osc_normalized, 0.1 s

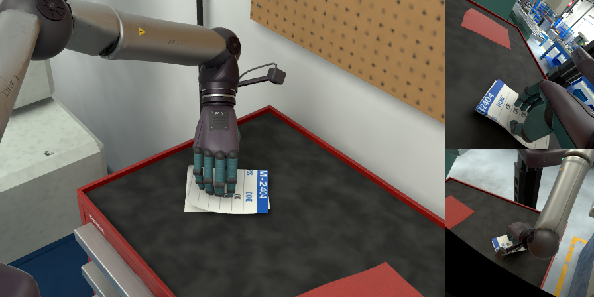R 500 -288 22, -10 -3 -99, -99 -10 11, 26, tips 15 27 124, 21 68 126, 4 67 125, -13 68 122, -28 70 109. Camera -317 -375 720, 79 9 -60, 12 -99 1

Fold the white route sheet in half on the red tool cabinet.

[-0.002, -0.001, -0.005, 0.006, -0.051, 0.000, 0.46, 0.000, 0.000, 0.000, 0.000, 0.000, 0.000, 0.000, 0.000, 0.000, 0.000, 0.000, 0.000, 0.000, 0.000, 0.000]
